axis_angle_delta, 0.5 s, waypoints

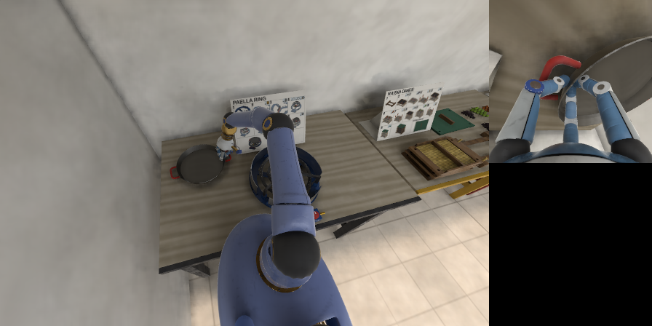R 639 99 23, -3 27 -96, -13 95 27, 0, tips 0 -10 146, 5 4 146, -4 4 146. Base. Camera 11 133 809, 57 -15 -81, -25 -97 0

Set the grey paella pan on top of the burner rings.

position: 0.0 -0.2 0.5; rotation: 0.99 0.14 0.01 7.5; gripper: 2.7; thumb: 0.0 2.3 -1.5; index: -2.8 -1.7 -2.5; middle: 2.7 -1.7 -2.5
base: 0.0 0.0 0.0
